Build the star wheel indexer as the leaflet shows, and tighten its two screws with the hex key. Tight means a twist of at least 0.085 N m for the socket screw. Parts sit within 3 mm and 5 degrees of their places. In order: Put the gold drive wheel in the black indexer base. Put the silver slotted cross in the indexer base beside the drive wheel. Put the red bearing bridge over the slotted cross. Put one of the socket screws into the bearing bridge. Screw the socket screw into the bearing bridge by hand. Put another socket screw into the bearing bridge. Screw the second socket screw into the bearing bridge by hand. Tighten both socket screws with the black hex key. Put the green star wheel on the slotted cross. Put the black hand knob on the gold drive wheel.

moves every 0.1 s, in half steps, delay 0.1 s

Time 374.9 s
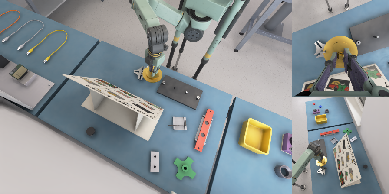C566 R513666360500600500573500431019e490623445

R571502467500474500500
R570500465500474500500
R566502466500476500500
R564504467499476498500
R555510472499482498500
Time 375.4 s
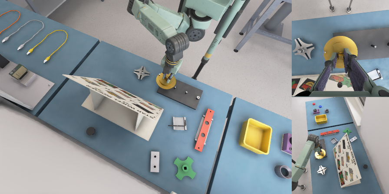C566 R532668351499600500587501450019e489621427

R546518477500490500500
R534520482500494500500
R527518488499496498500
R513508494499498498500
hold
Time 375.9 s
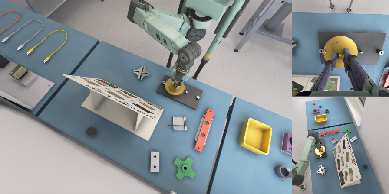C566 R542673346499600500590500457019e489622419

hold
hold
hold
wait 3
R500496500500494500500
R500496500500490500500
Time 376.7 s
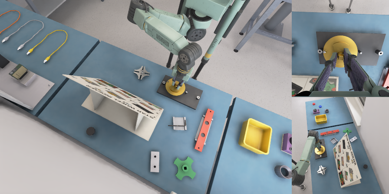C566 R542674346500600500591501459019e489622419

R500496500500488500500
R500496500499488498500
R498496501499488498500e498502504
R498496501500488500500
hold
